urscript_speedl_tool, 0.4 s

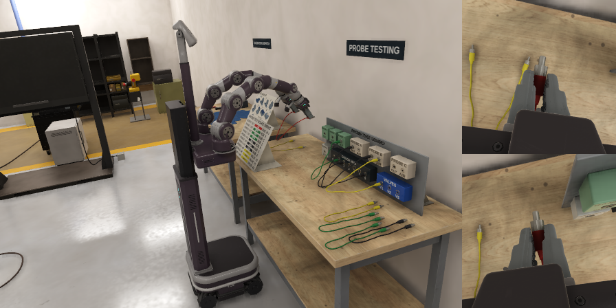R 430 577 2048, 53 84 16, 28 0 -96, 13. L 374 577 2227, 52 84 18, 32 0 -95, 13. Base. Camera 867, -4 35 93, 99 10 0

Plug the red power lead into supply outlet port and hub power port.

speedl(in_tool([0.034, 0.007, -0.072, -0.01, 0.00, -0.03]), a=5) # right
rq_move(255) # right
speedl(in_tool([0.034, -0.013, -0.073, -0.04, -0.01, 0.04]), a=5) # left
rq_move(255) # left
set_base([0.000, 0.000, 0.000])
